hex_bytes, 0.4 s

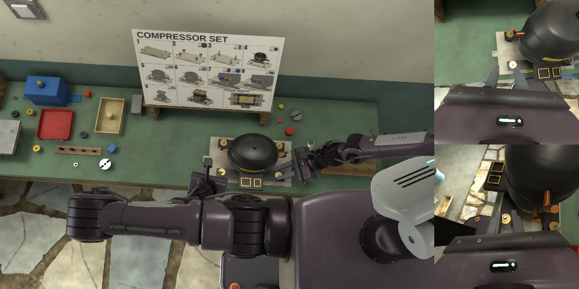R 218 1282 329, -73 67 -13, -19 -1 98, 21. L -14 1210 308, 13 82 56, 97 0 -23, 32. Base. Camera 1339, 0 95 32, 100 0 0

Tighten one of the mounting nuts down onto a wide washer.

8038028018AD807771CEC800800800800800800B4D800800800
